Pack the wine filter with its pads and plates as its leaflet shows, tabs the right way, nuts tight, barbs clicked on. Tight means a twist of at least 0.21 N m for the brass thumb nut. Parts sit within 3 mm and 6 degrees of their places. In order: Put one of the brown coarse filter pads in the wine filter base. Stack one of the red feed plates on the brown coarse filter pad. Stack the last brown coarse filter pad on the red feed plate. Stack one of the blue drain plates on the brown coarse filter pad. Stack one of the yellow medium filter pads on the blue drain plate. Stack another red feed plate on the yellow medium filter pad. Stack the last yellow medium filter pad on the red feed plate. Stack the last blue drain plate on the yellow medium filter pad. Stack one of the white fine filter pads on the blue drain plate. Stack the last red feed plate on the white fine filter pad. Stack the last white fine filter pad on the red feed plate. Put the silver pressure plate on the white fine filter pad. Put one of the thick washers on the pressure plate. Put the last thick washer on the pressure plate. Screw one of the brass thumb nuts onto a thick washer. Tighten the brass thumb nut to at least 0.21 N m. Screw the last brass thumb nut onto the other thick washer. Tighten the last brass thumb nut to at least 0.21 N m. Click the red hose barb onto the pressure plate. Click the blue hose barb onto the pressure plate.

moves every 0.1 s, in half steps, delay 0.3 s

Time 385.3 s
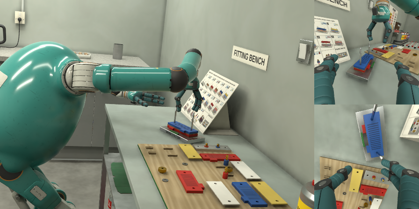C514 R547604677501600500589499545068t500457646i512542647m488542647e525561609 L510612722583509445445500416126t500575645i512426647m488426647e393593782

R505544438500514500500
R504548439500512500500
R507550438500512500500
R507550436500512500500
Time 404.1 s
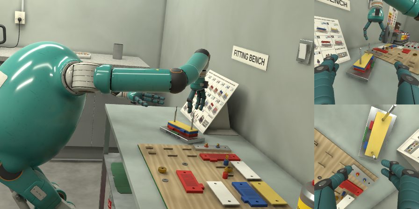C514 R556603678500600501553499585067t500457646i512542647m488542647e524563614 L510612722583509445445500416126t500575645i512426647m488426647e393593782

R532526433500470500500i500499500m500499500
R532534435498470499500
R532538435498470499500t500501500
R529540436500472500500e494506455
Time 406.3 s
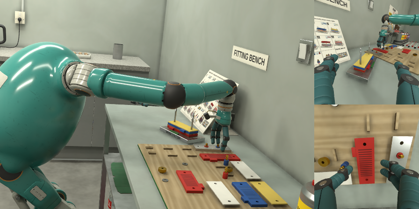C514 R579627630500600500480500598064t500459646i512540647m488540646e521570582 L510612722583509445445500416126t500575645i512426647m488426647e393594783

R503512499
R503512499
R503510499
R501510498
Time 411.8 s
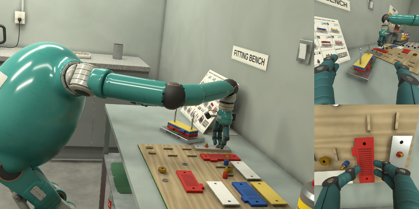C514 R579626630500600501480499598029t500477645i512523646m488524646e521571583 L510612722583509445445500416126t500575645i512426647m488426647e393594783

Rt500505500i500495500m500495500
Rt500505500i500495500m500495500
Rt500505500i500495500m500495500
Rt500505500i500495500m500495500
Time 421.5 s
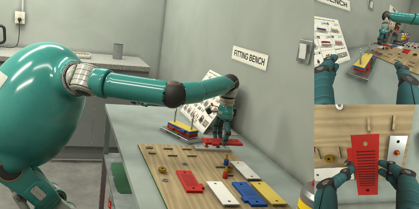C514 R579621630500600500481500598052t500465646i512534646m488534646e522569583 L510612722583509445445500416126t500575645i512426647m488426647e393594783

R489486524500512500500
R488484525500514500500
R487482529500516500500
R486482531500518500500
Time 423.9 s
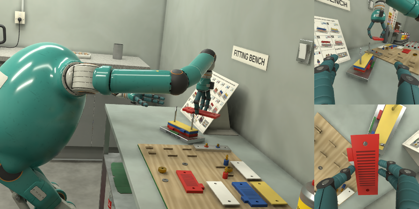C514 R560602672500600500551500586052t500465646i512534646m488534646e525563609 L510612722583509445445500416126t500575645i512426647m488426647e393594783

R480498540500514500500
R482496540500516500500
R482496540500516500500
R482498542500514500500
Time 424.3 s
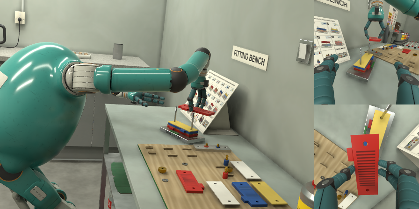C514 R556602679500600500560500580052t500465646i512534646m488534646e524562615 L510612722583509445445500416126t500575645i512426647m488426647e393594783

R480500540500514500500
R482498536501514498500
R485498533501514498500
R487500529500512500500
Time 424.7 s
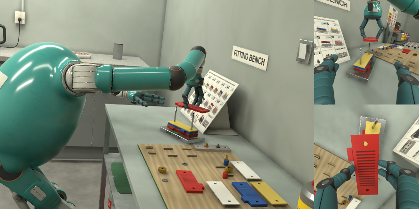C514 R551601689500600500569500572052t500465646i512534646m488534646e523562623 L510612722583509445445500416126t500575645i512426647m488426647e393594783

R488502525500512500500
R489502522500512500500
R492504516
R494508510
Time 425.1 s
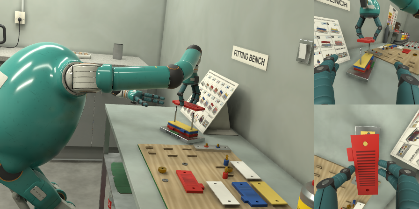C514 R548601696500600500576500564052t500465646i512534646m488534646e522562629 L510612722583509445445500416126t500575645i512426647m488426647e393594783

R498512506
R499514504
R499512502
R500508500
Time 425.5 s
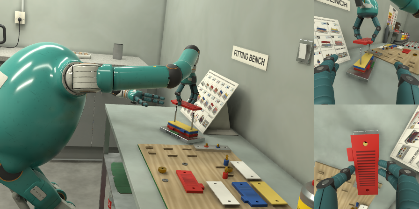C514 R546602700500600500580500560052t500465646i512534646m488534646e521562632 L510612722583509445445500416126t500575645i512426647m488426647e393594783

hold
hold
R500500500
hold
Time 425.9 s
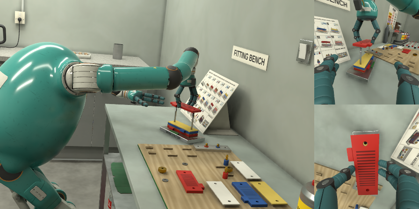C514 R546605701500600500580500560052t500465646i512534646m488534646e521564632 L510612722583509445445500416126t500575645i512426647m488426647e393594783

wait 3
R499500502500502500500
R499502504
R499504502e500494500
R500506500
R500504500
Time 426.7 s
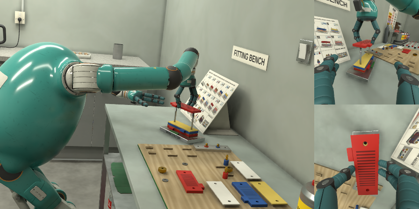C514 R546605701500600500580500560052t500465646i512534646m488534646e521564632 L510612722583509445445500416126t500575645i512426647m488426647e393594783

R497506501
R499504502
R500504500
R500504500
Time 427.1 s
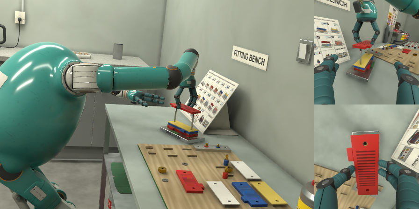C514 R546606701500600500580500560052t500465646i512534646m488534646e521563632 L510612722583509445445500416126t500575645i512426647m488426647e393594783

R498504499
R498504499
R500506500
R500506500
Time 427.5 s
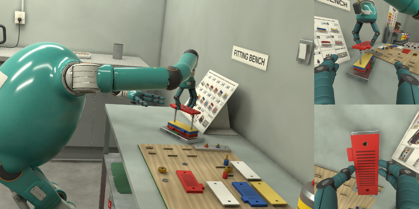C514 R546607701500600500580500560052t500465646i512534646m488534646e521564632 L510612722583509445445500416126t500575645i512426647m488426647e393594783

R500508500
R500508500
R500508500
R500508500
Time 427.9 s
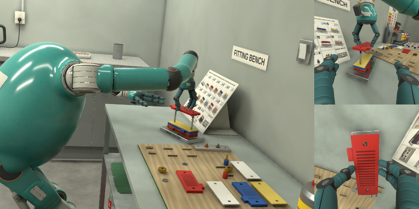C514 R546609701500600500580500560052t500465646i512534646m488534646e521565632 L510612722583509445445500416126t500575645i512426647m488426647e393594783

R500508500
R500508500
R499506502
hold
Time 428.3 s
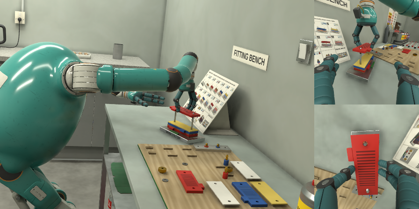C514 R546611701500600500580500560052t500465646i512534646m488534646e521566632 L510612722583509445445500416126t500575645i512426647m488426647e393594783

R500500500
hold
hold
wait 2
R500500500
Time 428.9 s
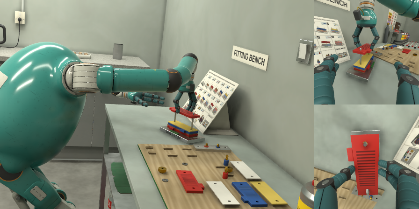C514 R546612701500600500580500560052t500465646i512534646m488534646e521566632 L510612722583509445445500416126t500575645i512426647m488426647e393594783

R500502500
R500504500
R500506500
R500506500
R500506500
R500506500
R500508500
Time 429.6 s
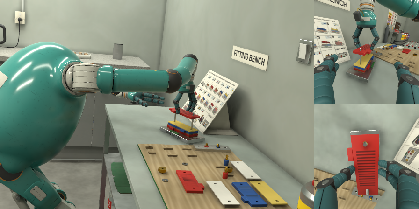C514 R546613701500600500580500560052t500465646i512534646m488534646e521567632 L510612722583509445445500416126t500575645i512426647m488426647e393594783

R500512500i500496500m500496500
R500500500
hold
hold
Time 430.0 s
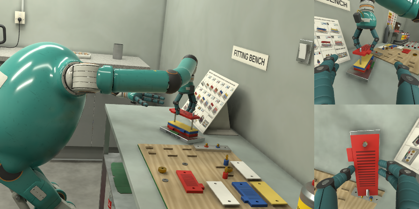C514 R546614701501600500580500560052t500465646i512534646m488534646e521567632 L510612722583509445445500416126t500575645i512426647m488426647e393594783

hold
R500498500
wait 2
R501498498
hold
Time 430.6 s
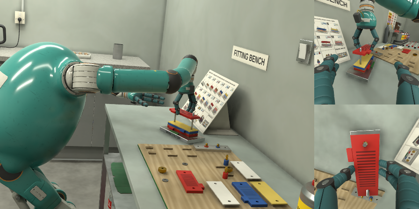C514 R546613701500600500580500560052t500465646i512535647m488534647e521568632 L510612722583509445445500416126t500575645i512426647m488426647e393594783

R501498498
hold
R500500500
R500502500
R500506500
R498506499
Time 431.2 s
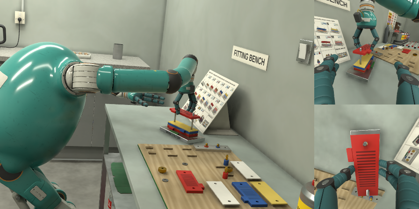C514 R546613701500600500580500560052t500465646i512535647m488534647e521567631 L510612722583509445445500416126t500575645i512426647m488426647e393594783

R498508499
R500510500
R500512500
R499510502
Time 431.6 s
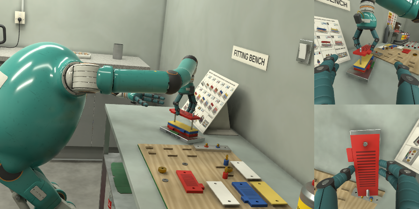C514 R546614701500600500580500560052t500465646i512535647m488534647e521568631 L510612722583509445445500416126t500575645i512426647m488426647e393594783

R499510502
R500510500
R500512500
R500510500
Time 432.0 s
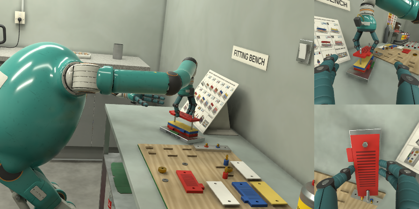C514 R546617701500600500580500560052t500465646i512535647m488534647e521569631 L510612722583509445445500416126t500575645i512426647m488426647e393594783

R500510500
R500510500
R500510500
R500510500
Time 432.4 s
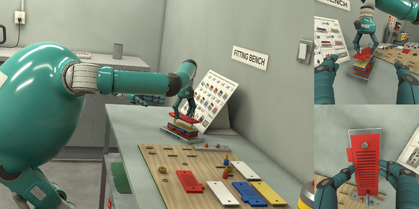C514 R546619701500600500580500560052t500465646i512535647m488534647e521570631 L510612722583509445445500416126t500575645i512426647m488426647e393594783

R500510500
R500510500
R500510500
R498512499
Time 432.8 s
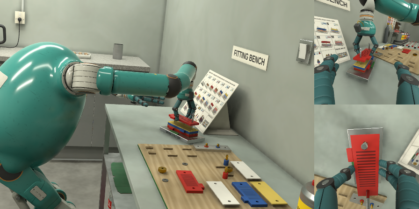C514 R546621701500600500580500560052t500465646i512535647m488534647e521572631 L510612722583509445445500416126t500575645i512426647m488426647e393594783

R498512499
R500510500
R500510500
R500510500
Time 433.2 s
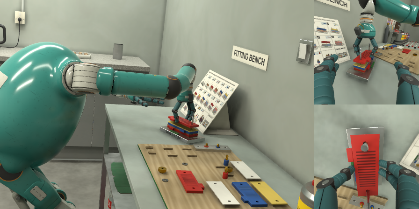C514 R545624701500600500580500560052t500465646i512535647m488534647e521573631 L510612722583509445445500416126t500575645i512426647m488426647e393594783

R500508500
hold
R500502500
R500502500
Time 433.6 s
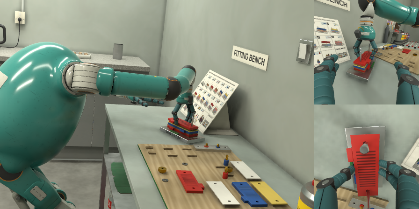C514 R545626701500600500580500560052t500465646i512535647m488534647e521574631 L510612722583509445445500416126t500575645i512426647m488426647e393594783

R500504500
hold
hold
R500500500
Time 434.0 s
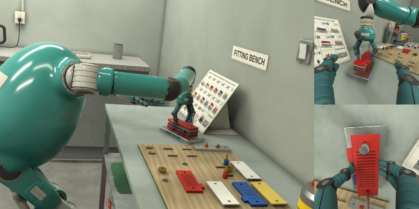C514 R545627701500600500580500560052t500465646i512535647m488534647e521575631 L510612722583509445445500416126t500575645i512426647m488426647e393594783

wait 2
Rt500504499i500497500m500497500
Rt500501500i500499500m500499500
Rt500499500i500501500m500501500
Rt500497500i500502500m500502500
Rt500496500i500504500m500504500
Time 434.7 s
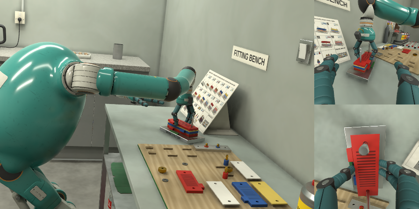C514 R545627701500600500580500560053t500465645i512535647m488535647e521575631 L510612722583509445445500416126t500575645i512426647m488426647e393594783

Rt500496500i500504500m500504500
hold
hold
hold
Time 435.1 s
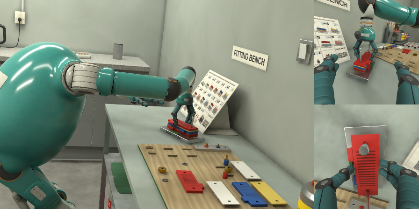C514 R545627701500600500580500560059t500461646i512537647m488537647e521575631 L510612722583509445445500416126t500575645i512426647m488426647e393594783

hold
R500494500
R500484500t500499500i500501500m500501500
R499468502
R499454502t500498500i500502500m500502500
R501442503
R502434501t500498500i500502500m500502500
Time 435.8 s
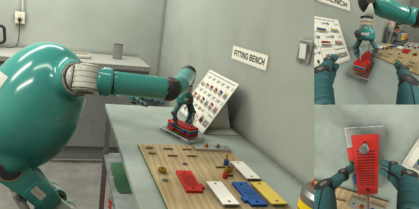C514 R545626701500600500580500560063t500459646i512540647m488539647e521574631 L510612722583509445445500416126t500575645i512426647m488426647e393594783

R501434496e499460502
R502442488
R503458475500502500500
R505474465500504500500
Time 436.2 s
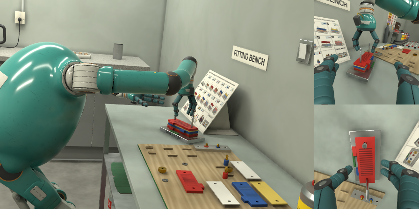C514 R546614701500600500580500560066t500458646i512541647m488541647e521568632 L510612722583509445445500416126t500575645i512426647m488426647e393594783

R507488449500506500500
R510498435499508502500
R511504421499510502500
R512504413500512500500
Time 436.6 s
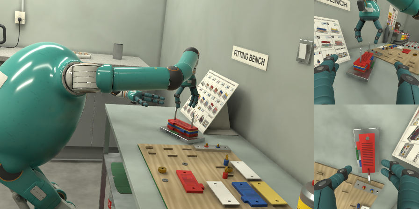C514 R546604697501600500581499559068t500457646i512542647m488542647e522563628 L510612722583508445445500416126t500575645i512426647m488426647e393594783

R513504406500512500500
R513504406499512502500e499496409
R514506409499512502500
R516508410499512502500
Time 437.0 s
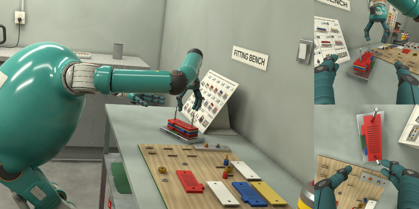C514 R549604680501600500585499552068t500457646i512542647m488542647e525565612 L510612722583509445445500416126t500575645i512426647m488426647e393594783

R516508410499512502500
R514506409500512500500
R513506411500510500500
R515506411500510500500
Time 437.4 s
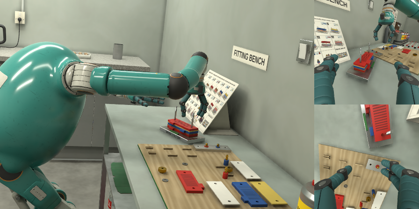C514 R552605660500600500590500545068t500457646i512542647m488542647e524564593 L510612722583509445445500416126t500575645i512426647m488426647e393594783

R515508411500512500500
R513510411500512500500
R514510409499512502500
R512510408499512502500
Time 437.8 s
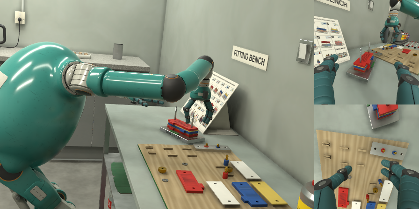C514 R555607641500600500593500537068t500457646i512542647m488542647e519563576 L510612722583509445445500416126t500575645i512426647m488426647e393594783

R515510407500512500500
R514508409500512500500
R516506410500512500500
R515506411500510500500
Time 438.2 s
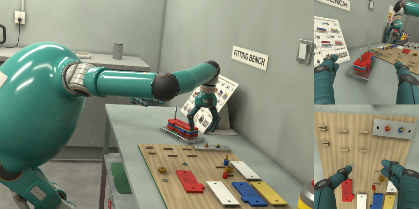C514 R558609621500600500596500528068t500457646i512542647m488542647e512559563 L510612722583509445445500416126t500575645i512426647m488426647e393594783

R513506411498510499500
R515506411498512499500t500501500i500499500m500499500
R516506410500512500500
R516508408500512500500
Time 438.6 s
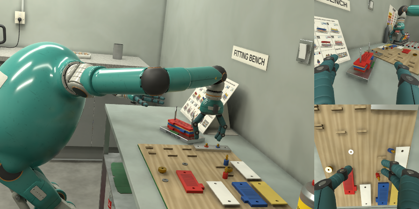C514 R561611601500600501598500520068t500457646i512542647m488542647e504553553 L510612722583509445445500416126t500575645i512426647m488426647e393594783

R515508405500512500500
R513506406500512500500
R512508408498512499500
R513510411498512499500
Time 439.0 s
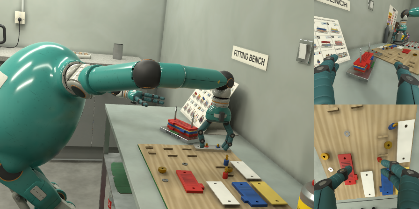C514 R564612582500600500599500511066t500458646i512541647m488541647e497548549 L510612722583509445445500416126t500575645i512426647m488426647e393594783

R514510415500510500500
R512510423500510500500
R512508436498508499500
R509508448498506499500
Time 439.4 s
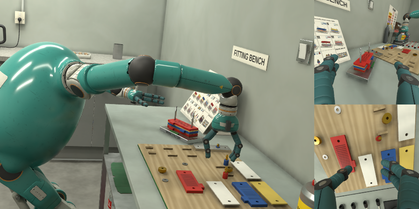C514 R567614562500600500600500503066t500458646i512541647m488541647e495546547 L510612722583509445445500416126t500575645i512426647m488426647e393594783

R505506465500504500500
R502504477500504500500
hold
hold
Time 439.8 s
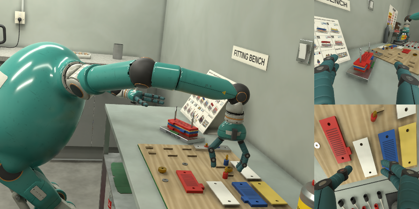C514 R570616548500600500600500496066t500458646i512541647m488541647e496548547 L510612722583509445445500416126t500575645i512426647m488426647e393594783

hold
hold
L502500501 B500499501
B499497503
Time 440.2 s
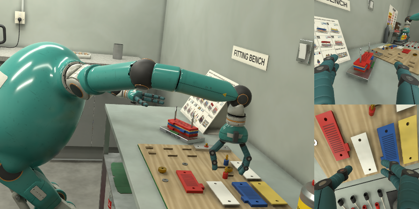C514 R570616545500600500600500495066t500458646i512541647m488541647e496548547 L510612722583509445445500416126t500575645i512426647m488426647e393594783

L504500501500502500500 B498496504
R501500498 L504500501 B498494505
L505500504500504500500 B498493506
L507500505 B497492508
L507498505500504500500 B496491509
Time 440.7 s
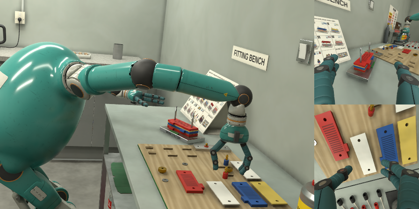C514 R571616545500600500600500495066t500458646i512541647m488541647e497548547 L510612722583509445445500416126t500575645i512426647m488426647e393593782

L504500506500504500500 B496490510
L506500507500504500500 B496489511
L509502505500504500500 B496488512
L510500506500506500500 B495486513
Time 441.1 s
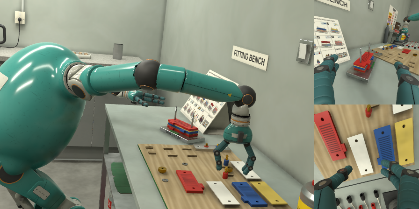C514 R574616545500600500600500498066t500458646i512541647m488541647e500548546 L510612722583508445445500417126t500575645i512426647m488426647e392591778

L510500506500506500500 B495486513
L510498506500506500500 B495486514
L510500508500506500500 B495485515
L509500510500506500500 B494484515
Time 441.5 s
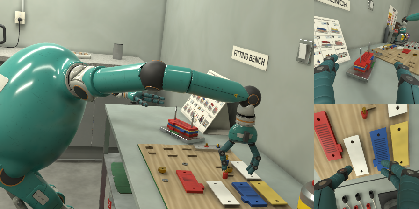C514 R579616546500600500600500501066t500458646i512541647m488541647e504548544 L510612722583508445445500417126t500575645i512426647m488426647e391589773

L510500508500506500500 B494484515
L510500506500506500500 B494484515
L512500509500506500500 B495484515
L512500509500506500500 B495485515
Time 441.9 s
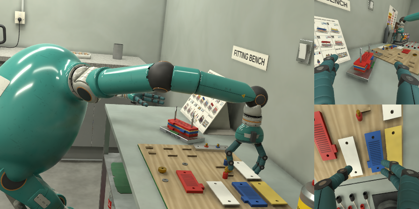C514 R584616548500600500600500506066t500458646i512541647m488541647e510548543 L510612722583508445445500417126t500575645i512426647m488426647e390587766

L512500509502506501500 B495485515
L510500508502506501500 B494485515
L508500507500504500500 B494485514
L509500505500504500500 B495486514
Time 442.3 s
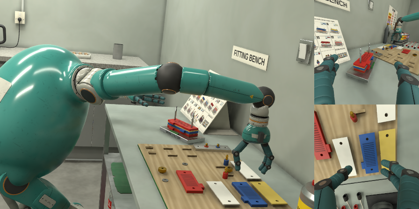C514 R590616549500600500599500510066t500458646i512541647m488541647e516548541 L510612722583508445445500417126t500575645i512426647m488426647e390585759

L510500508500506500500 B496487513
L510500508 B496488512
L507500505500504500500 B496488511
L505500504500504500500 B496489510
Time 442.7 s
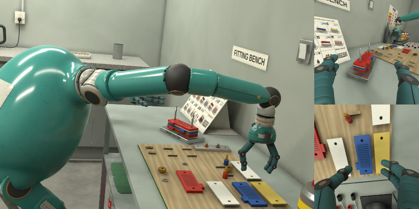C514 R595616551500600500599500514066t500458646i512541647m488541647e522548540 L510612722583509445445501416126t500575645i512426647m488426647e390584752

L507500505500504500500 B496491509
L506502507 B497492508
L504500506500502500500 B497493507
B498494505
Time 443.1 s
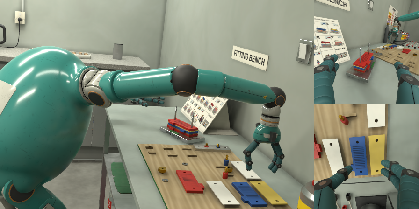C514 R600616553500600500598500518066t500458646i512541647m488541647e527548539 L510612722583509445445501416126t500575645i512426647m488426647e391583746

L502498501500502500500 B499496504
L501500503 B499497503
L501502503
hold
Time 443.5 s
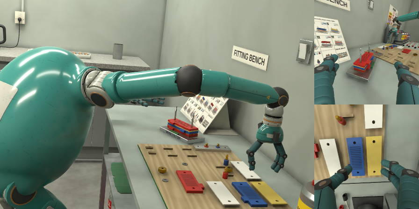C514 R602616554500600500598500520066t500458646i512541647m488541647e530548538 L510612722583509446445500416126t500575645i512426647m488426647e391583742

hold
hold
hold
hold
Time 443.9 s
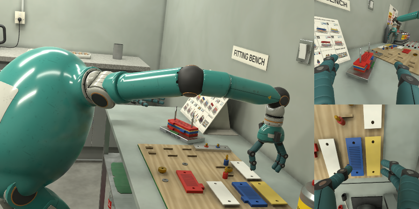C514 R603616554500600500598500520066t500458646i512541647m488541647e530548538 L510612722583509445445500416126t500575645i512426647m488426647e391583741

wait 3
R502504501
R506508500
R510516502
R514524503
R519534505
R524540505
